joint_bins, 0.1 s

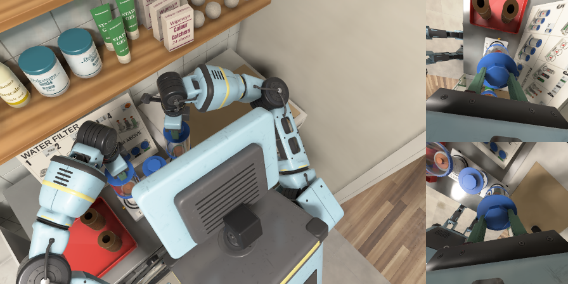R joints 141 24 -84 86 -68 107 -160, 488 -103 327, 0 0 -100, 72 -69 0, 46. L joints 152 26 -102 87 123 -96 148, 489 120 324, 0 0 -100, 100 -3 0, 46. Torso joints 416. Base. Camera 85 157 1164, 31 -34 -89, -66 -75 6

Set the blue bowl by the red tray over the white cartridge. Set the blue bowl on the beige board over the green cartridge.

123 131 127 136 124 123 131 84 123 130 126 135 123 134 131 83 128 128 128 128
